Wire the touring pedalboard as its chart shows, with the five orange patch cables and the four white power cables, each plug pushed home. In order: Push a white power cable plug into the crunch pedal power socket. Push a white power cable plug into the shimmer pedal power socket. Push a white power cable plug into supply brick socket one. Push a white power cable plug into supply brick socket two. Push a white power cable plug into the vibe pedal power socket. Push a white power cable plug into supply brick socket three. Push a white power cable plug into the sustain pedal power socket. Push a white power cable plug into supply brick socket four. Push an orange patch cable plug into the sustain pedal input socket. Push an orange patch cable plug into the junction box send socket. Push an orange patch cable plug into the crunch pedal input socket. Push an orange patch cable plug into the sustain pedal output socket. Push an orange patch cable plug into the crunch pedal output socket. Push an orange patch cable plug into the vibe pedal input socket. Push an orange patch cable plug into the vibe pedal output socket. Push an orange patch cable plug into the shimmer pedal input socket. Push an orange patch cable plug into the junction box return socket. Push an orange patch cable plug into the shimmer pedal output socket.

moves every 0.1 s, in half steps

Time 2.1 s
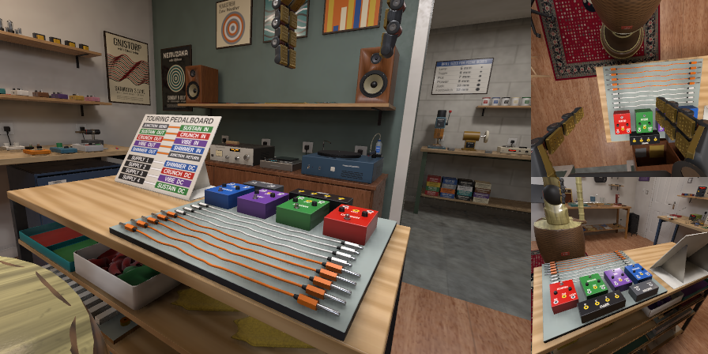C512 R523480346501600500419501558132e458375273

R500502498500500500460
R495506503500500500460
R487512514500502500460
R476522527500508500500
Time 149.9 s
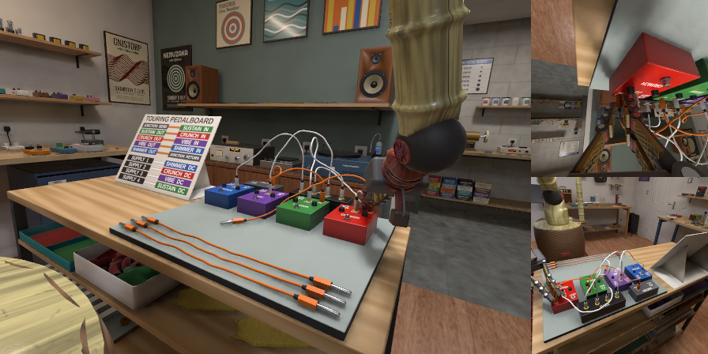C512 R566543396512553584401500515012e514415308

hold
hold
R493498498500500500500
R495500497
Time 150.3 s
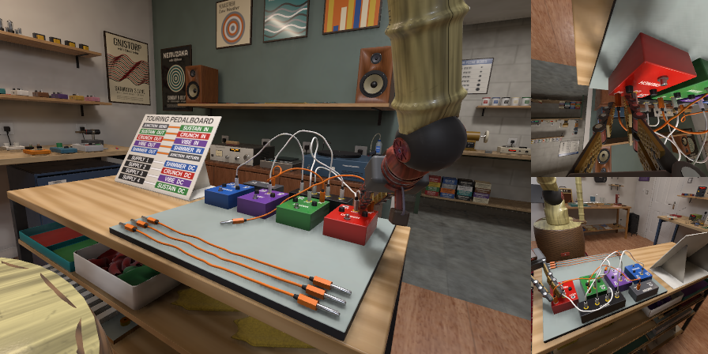C512 R565543396512553584401500515019e514415308

R495492487
R493480471
R490466455
R486458446499500502506
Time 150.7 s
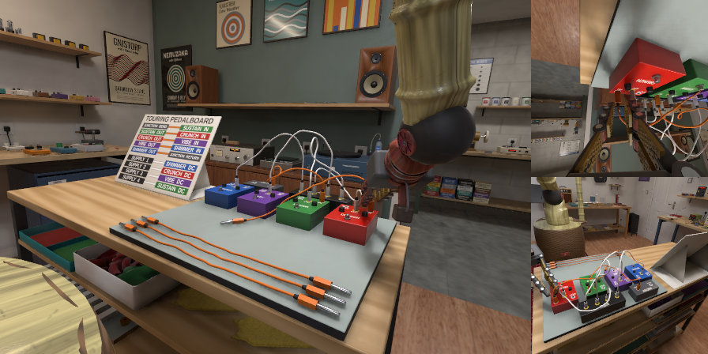C512 R564540392512553584401500515019e512411304

R471462450495504512500
R454470464489508523500
R447486485482512536500
R445498502478516543500
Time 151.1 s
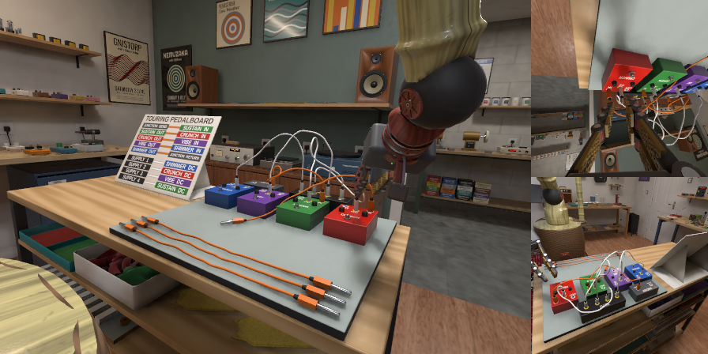C512 R556532382508560580403486521025e505401298

R445508512474520544500
R446510516472522542500
R446510516471524540500
R446508514470528537500
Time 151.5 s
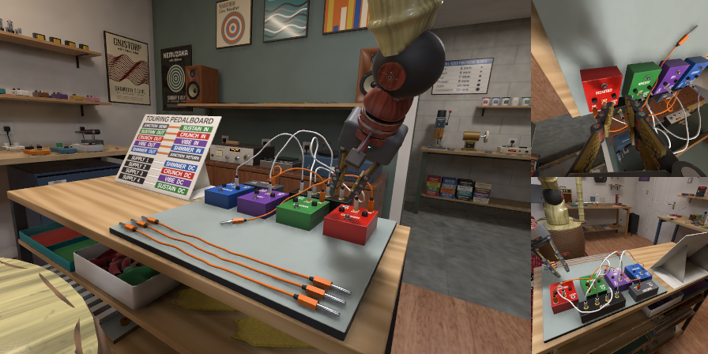C512 R544534385499576565417463541025e499396302

R448506513469528533500
R448508513470530528500
R450508515469532524500
R450506515471532522500
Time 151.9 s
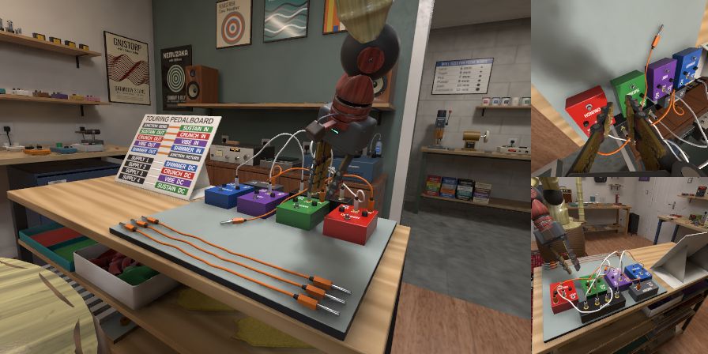C512 R533535388494588548437460566025e492393308

R452504514470532518500
R452506514469534516500
R452508514470536512500
R448510513469540508500
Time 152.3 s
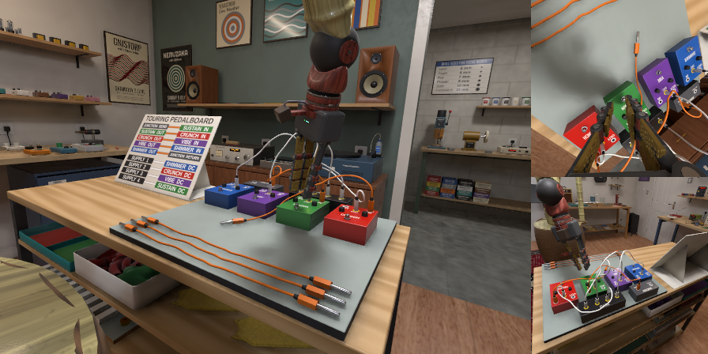C512 R522536392493596529460471587025e486394314

R446510514466544505500
R448508515467544500500
R448508513470542497500
R448508513476536496500
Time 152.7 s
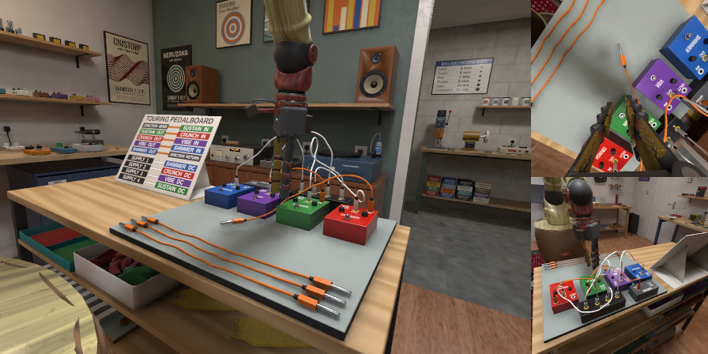C512 R510537396498600507490493599025e478396323

R454506512484524496500
R467504508493512498500
R480502503
R490502501
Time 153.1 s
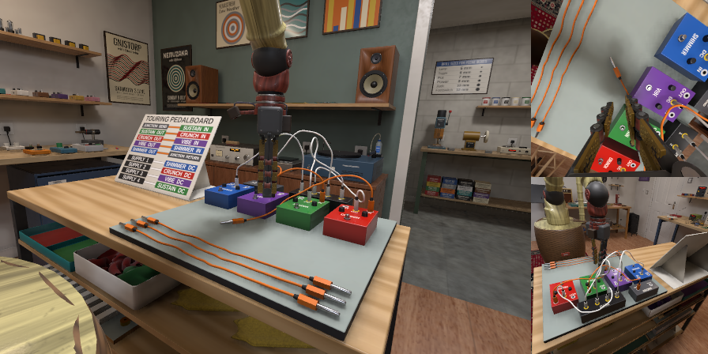C512 R503538398501600499502501600025e474398327

hold
hold
hold
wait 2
R501500496
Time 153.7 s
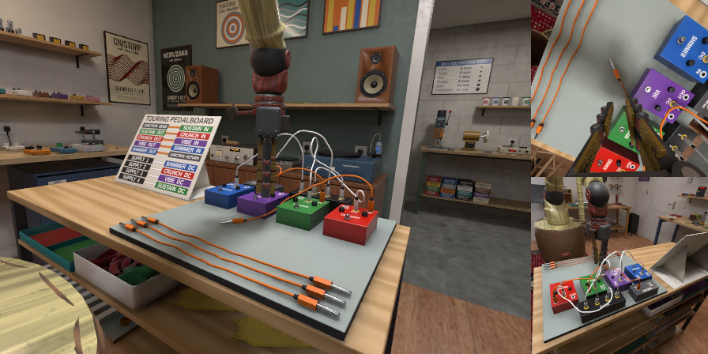C512 R502538399500600500501500600025e474398328

R503500495
hold
hold
hold
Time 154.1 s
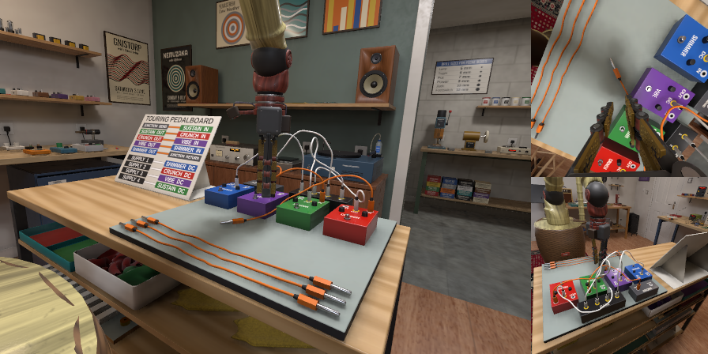C512 R502538398500600500501500600025e474398327

R487510497500492500500
R473522499500484500500
R460532498500472500500
R456538499500462500500
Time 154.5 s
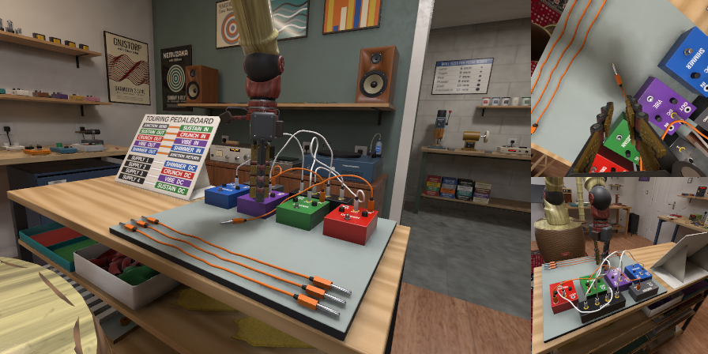C512 R498542399500600500490501599025e472399330

R456546499500456500500
R465550499500460500500
R479550499500474502500
R494544500502490501500
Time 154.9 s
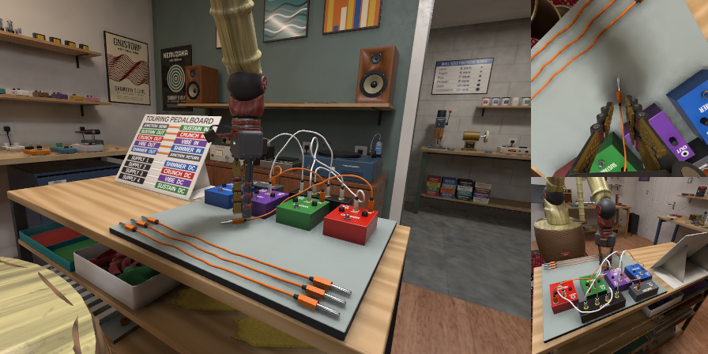C512 R490552399501600499464501593025e470404335

R500532498
R501520496500500500476
hold
R500510498500500500500
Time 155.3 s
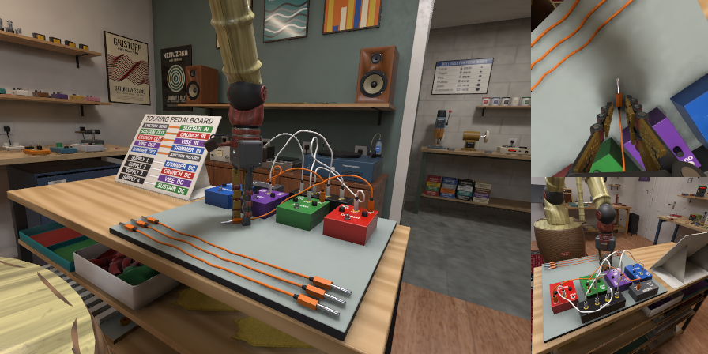C512 R490556399501600500463501593024e471406337

hold
hold
hold
R501508496
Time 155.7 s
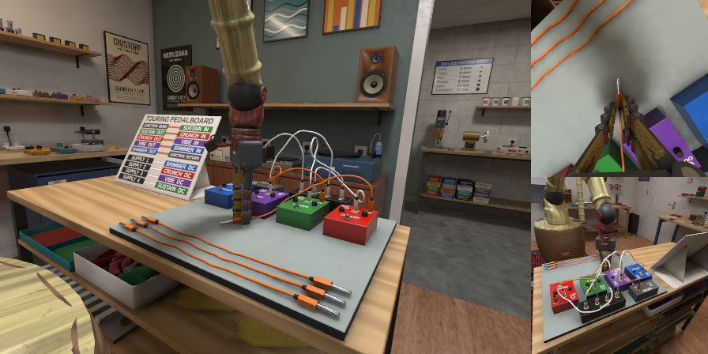C512 R490556399501600500462501593013e471406337

hold
hold
hold
R501490496
R501470496
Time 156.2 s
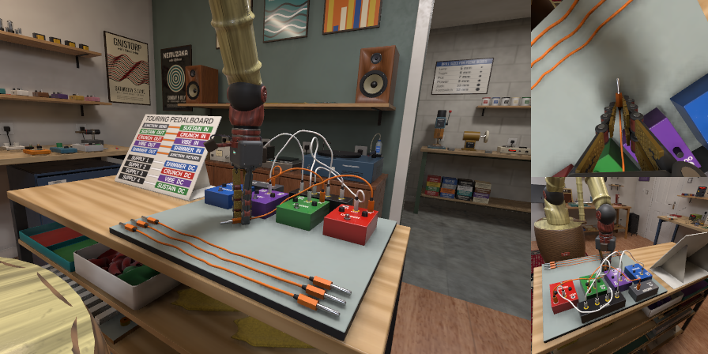C512 R490556399500600500462500593012e471406337

R501444498501500498500
R508428500503500495500
R526424512510498481500
R546428525518494466500
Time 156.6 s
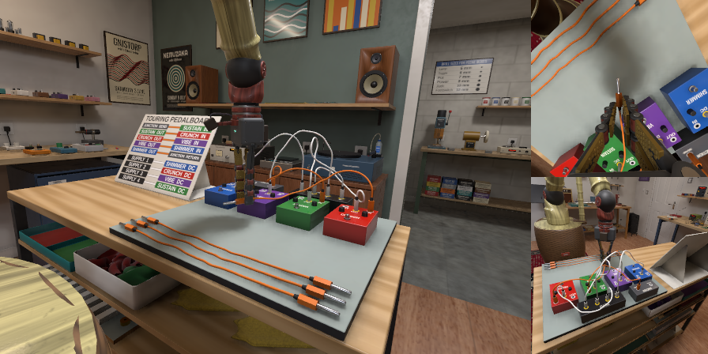C512 R493542400507600503462499592012e467398329

R560440534522492457500
R568454538522492455500
R563468537522494457500
R554476534521494460500
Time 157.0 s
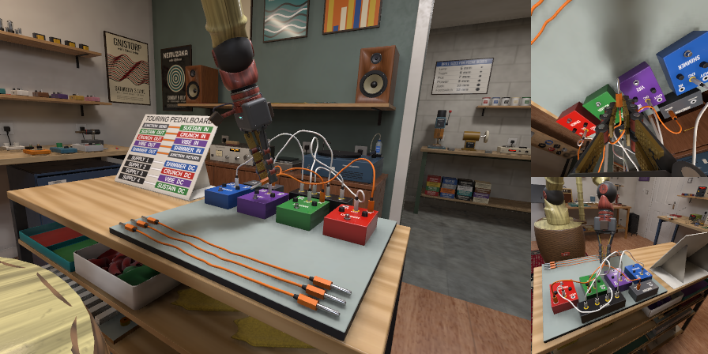C512 R506532408535592519457498590012e464394325

R549476531521494460500
R549476529521494462500
R549478529521494462500
R553482530522494457500
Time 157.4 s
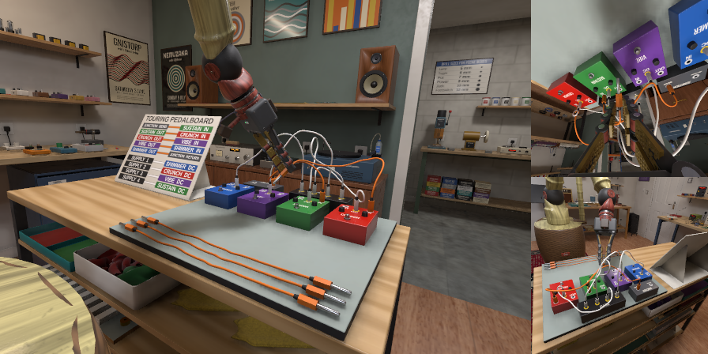C512 R517527415557575533452498588012e462395326

R555488536523494455500
R550502535523494459500
R542516528518494466500
R532530519511496479500
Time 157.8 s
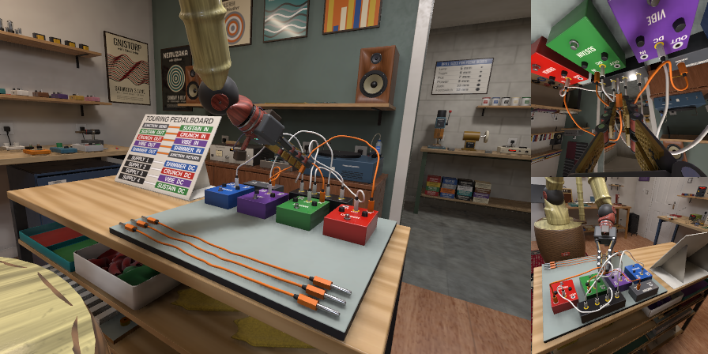C512 R528527422574551545448499586012e463405334

R521536509506498490500
R511530501
R505518497
R503510495
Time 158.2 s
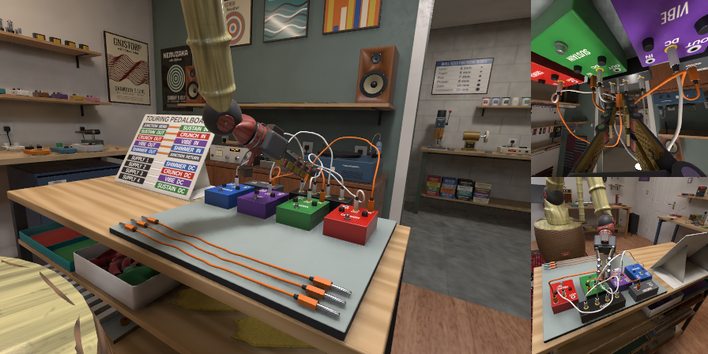C512 R531532424575547547448500585012e465411338

R501506498
hold
R501502498
hold
hold
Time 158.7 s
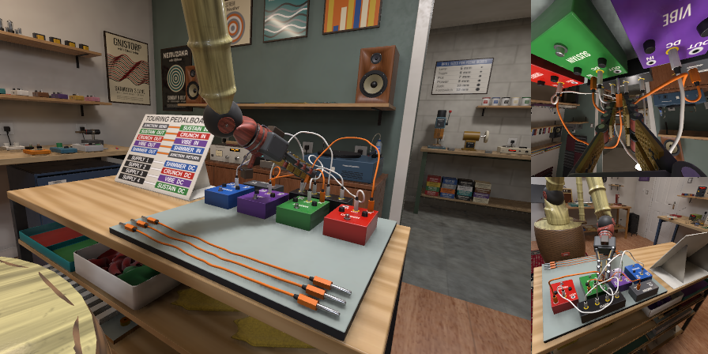C512 R531533424575547547448500585012e466411339

R501506498
R502514500
R504516499
R502514500
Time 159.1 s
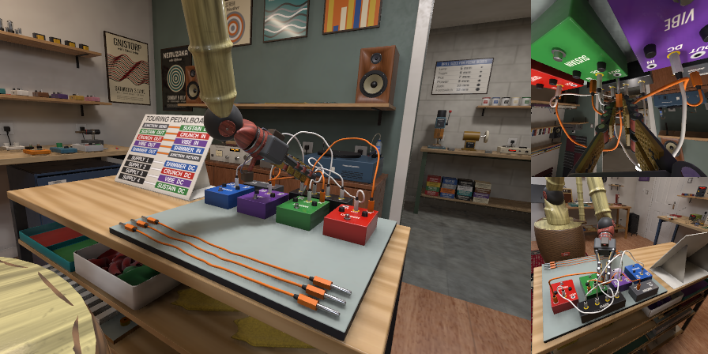C512 R531535424575547546448500585012e466413340

R501512498
R500512498
R501512498
R499514496
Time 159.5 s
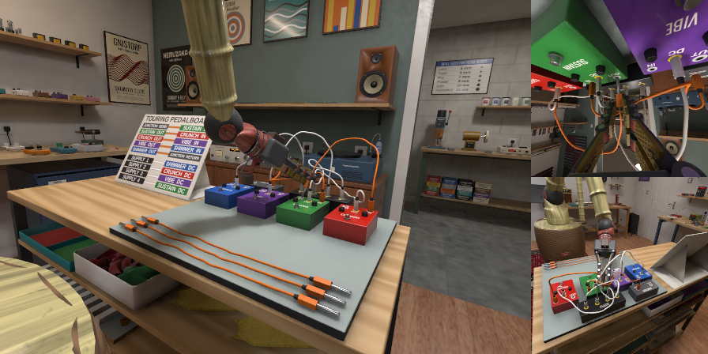C512 R531537425575546547448500585012e466415341

R494514491
R489504488
R481504484
R477504481
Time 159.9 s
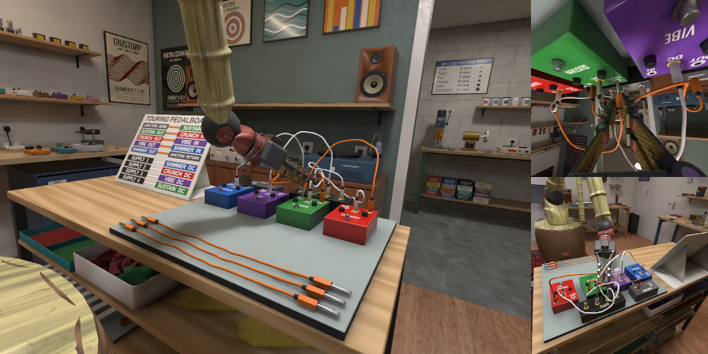C512 R530538424576546547448499585013e465415341

R479506481
R483506482
R488506486
R493506489
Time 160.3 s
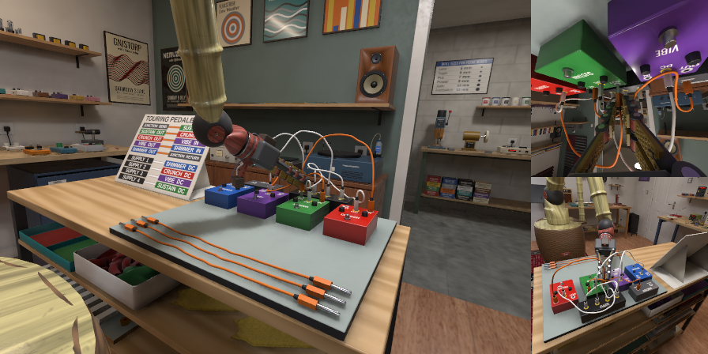C512 R526538421575546547447499585012e463414340

R500506494
R503506497
hold
hold
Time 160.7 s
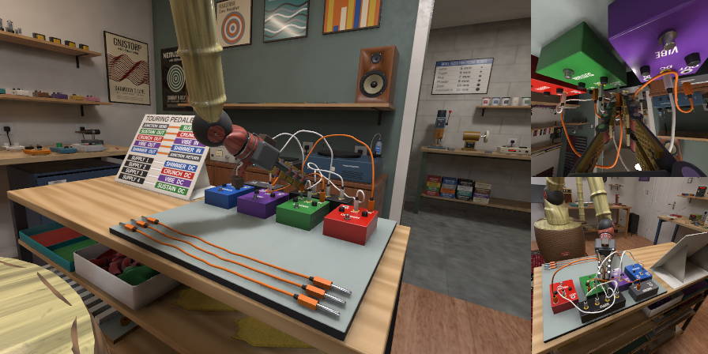C512 R526538421575547547448499585012e463414341

hold
R503514495
R501524496
R501532496
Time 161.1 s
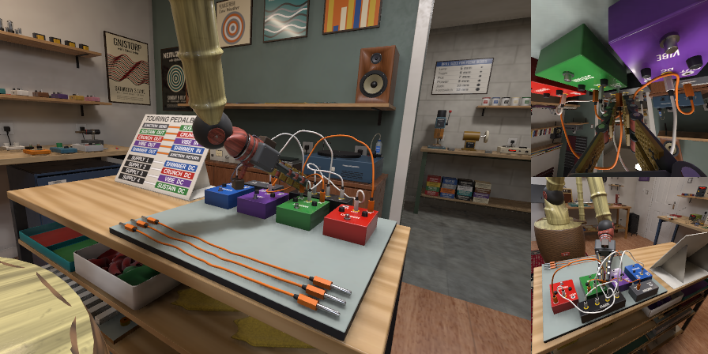C512 R526540421575546547448499585012e464415342

R499534496
R499540494
R499542494
R499530494
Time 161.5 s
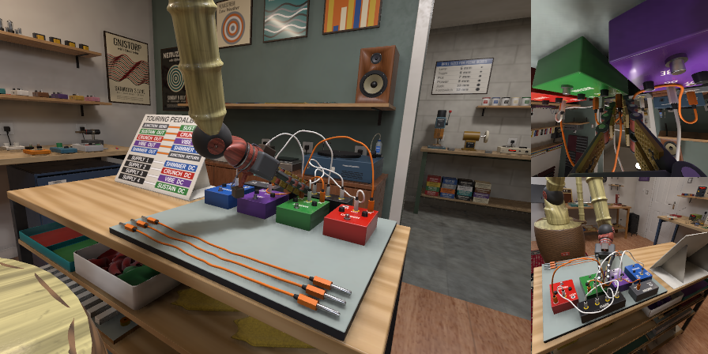C512 R526543421576545547448499585011e464419344

R499522494
R499514494
R499506494
R497500495
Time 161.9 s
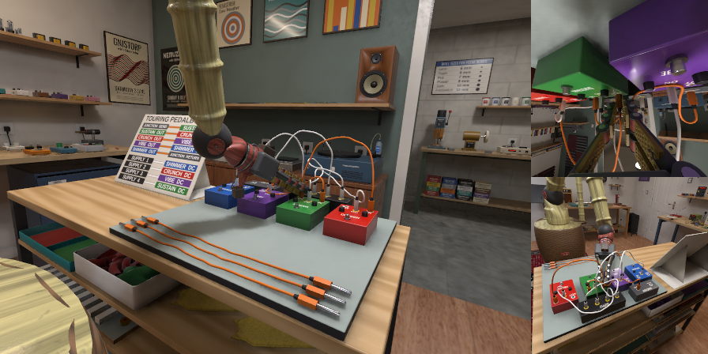C512 R526543421576545547448499585011e464418344

R497496495
hold
hold
R497496495500500500514
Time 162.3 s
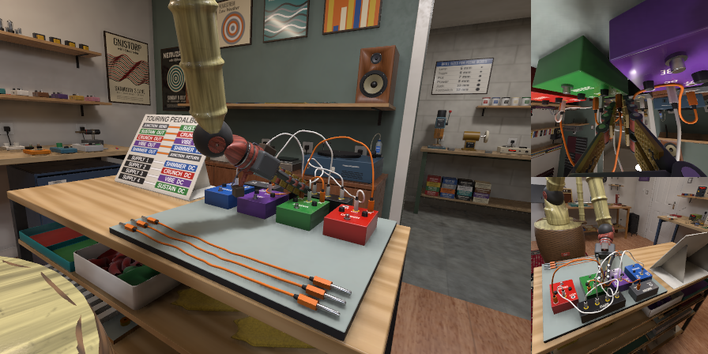C512 R526543421575546547448499585011e464417343

R497496495500500500507e503490512
hold
Re500490508
hold
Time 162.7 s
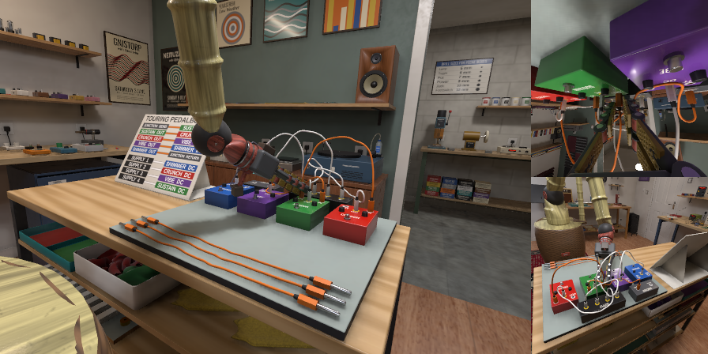C512 R526543421575546547448500585016e464417343

R500500498
R495498495
R484488487
R469476477
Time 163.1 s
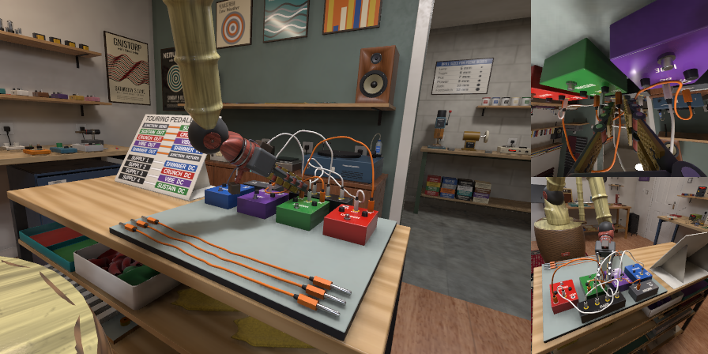C512 R523541419575546547448500585018e463415342

R457468468
R454468458494498500500
R458470449485496500500
R471476443473492499500
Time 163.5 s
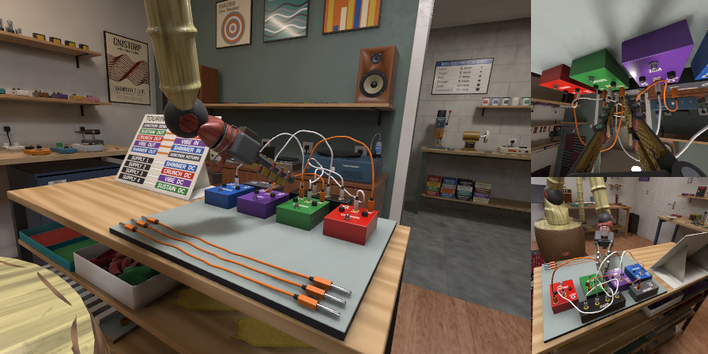C512 R514534410574549545445506584018e457407336

R484488446460486498500
R495498448452482498500
R501504446451480500500
R503504446451478502500
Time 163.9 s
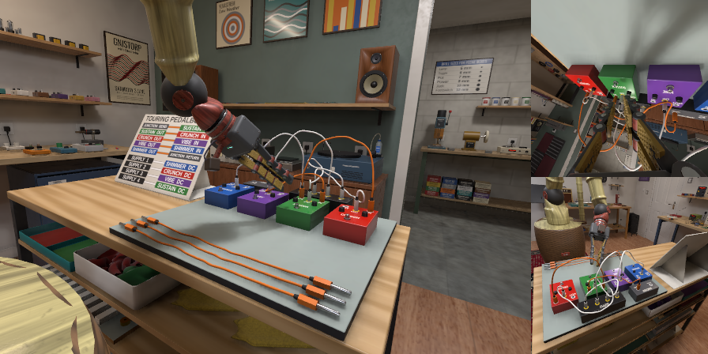C512 R512533399569563536435533568018e456398328

R504504445451476502500
R504506445452474504500
R505508447454472508500
R507508447457470509500
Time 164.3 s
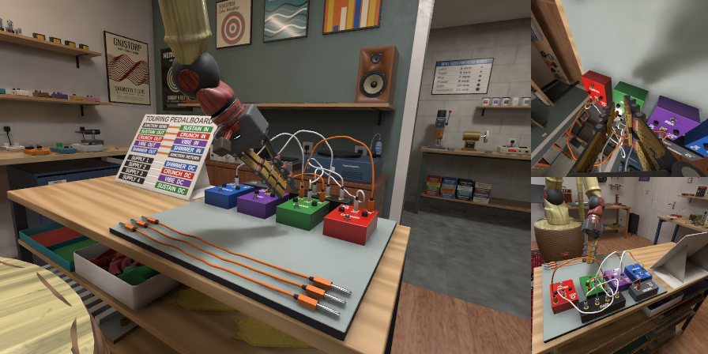C512 R513533388560576525422549539018e459392321

R508508444459468509500
R508508444459466510500
R506506445462464514500
R504508445465462515500
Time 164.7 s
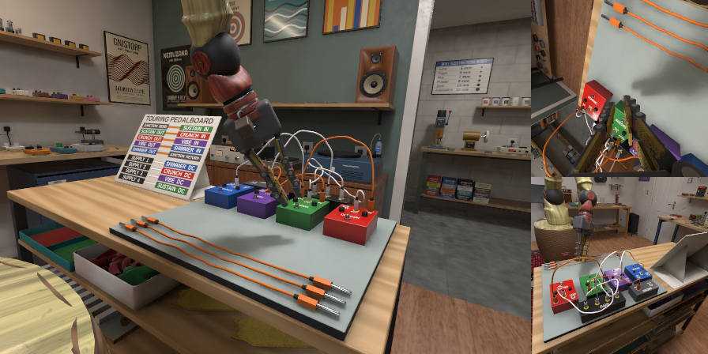C512 R515534377548586516412548503018e463387315

R504508445467462515500
R505508447469462516500
R507510447471460518500
R507512449474458521500
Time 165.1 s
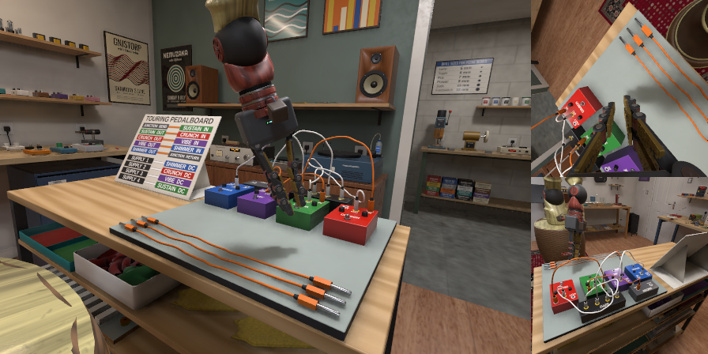C512 R516535368536593509411537472018e468385309

R505516449478458520500
R504518450481458521500
R504520450483456521500
R505520449485456522500
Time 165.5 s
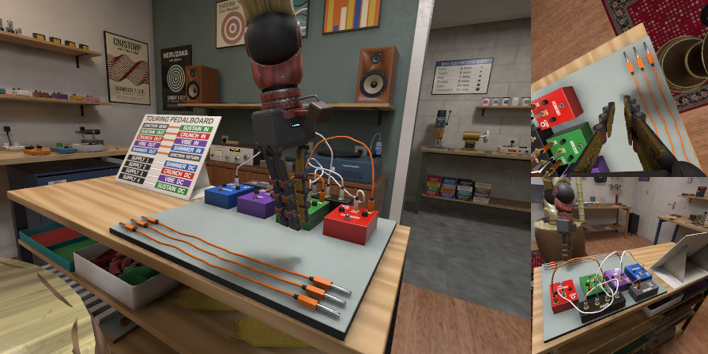C512 R517539358519598504421517441018e474385306

R504526450489454523500
R504528451493456522500
R505530453496466517500
R504528458497480511500
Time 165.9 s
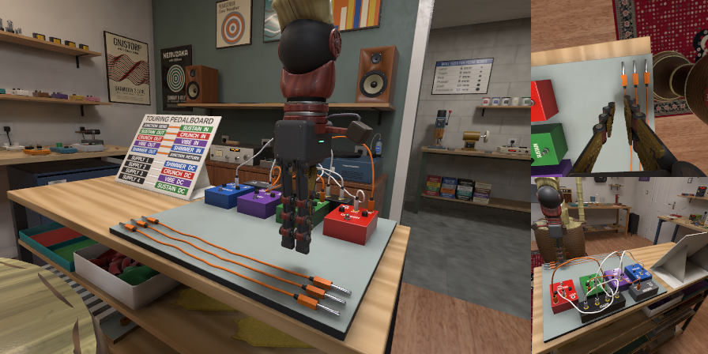C512 R518545347501600501441502419018e482387305

R503524470499490504500
R502514483
R500508492
R501504496500500500500
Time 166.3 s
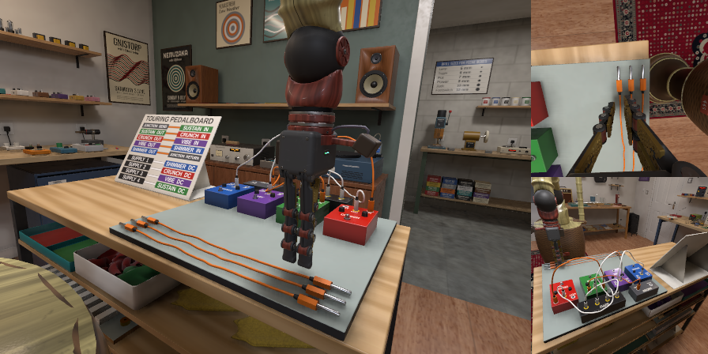C512 R518548344500600501444501417018e485388305

hold
hold
hold
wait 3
R498502499
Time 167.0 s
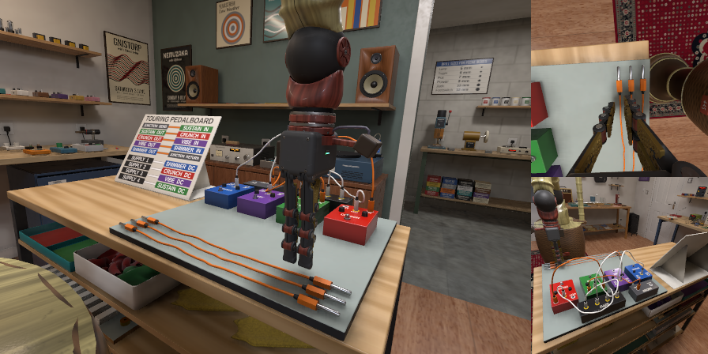C512 R519548344500600501444501417018e485388305

hold
hold
hold
R514508488
R526516481
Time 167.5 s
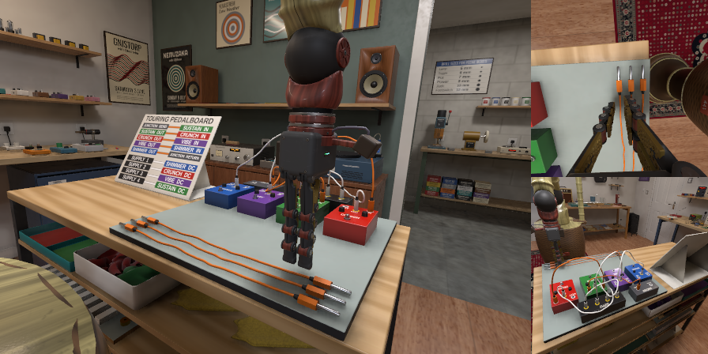C512 R519549344500600501444501417018e486388305

R524524481
R513528486
R505526495
R504520499
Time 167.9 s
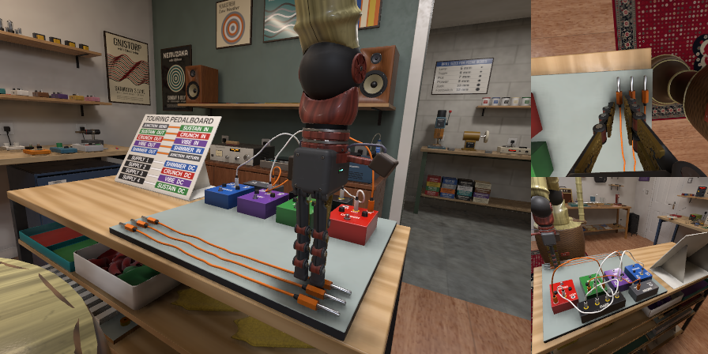C512 R523553341500600501444501417018e491392307

R502516501
R500516502
R500512500
R500510500500502500491
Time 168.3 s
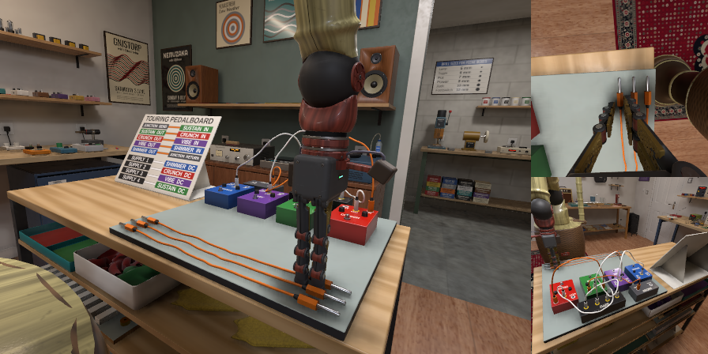C512 R523556342500600501444501417018e492393309

R500510500500502500491
R500510500500500500491
hold
hold
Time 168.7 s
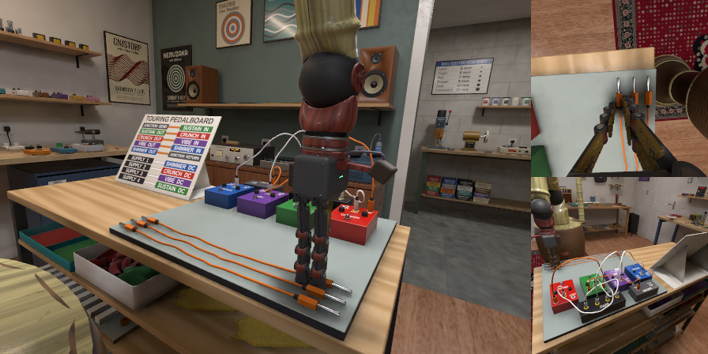C512 R524556342500600501444500417014e492393309

R499508496500500500486
hold
hold
hold
hold
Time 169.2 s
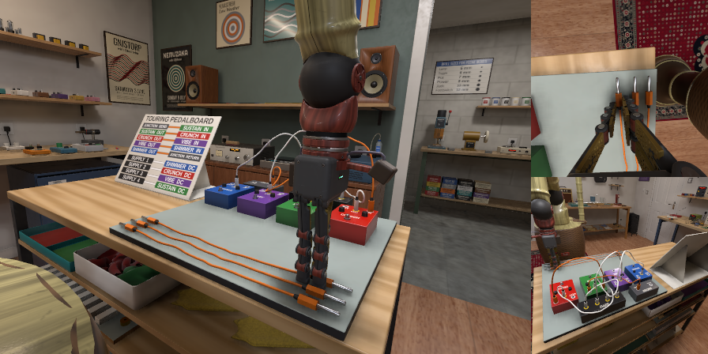C512 R524556342500600501444500417013e492393309

R497488497
R500466498500502500500
R503440503501506498500
R506430515503510495500
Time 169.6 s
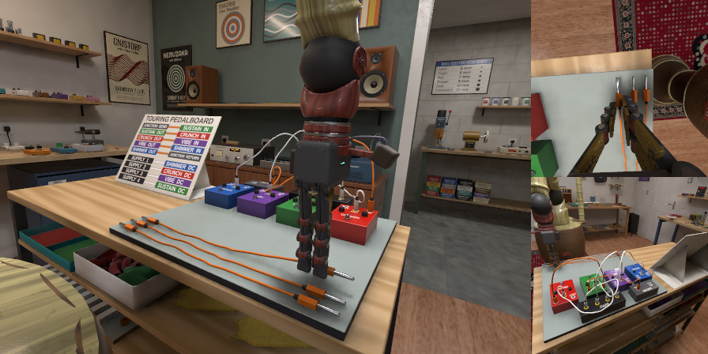C512 R524549343501600501442501419012e488389304

R510444541505524488500
R515468566508538482500
R520484579511546479500
R522490577515548478500
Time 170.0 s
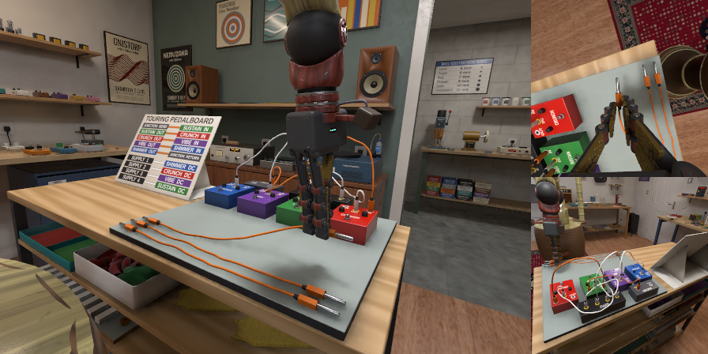C512 R527540355513599504425513435012e481386305

R521490567519546479500
R517492560522542480500
R519490557524542481500
R521490559525540483500
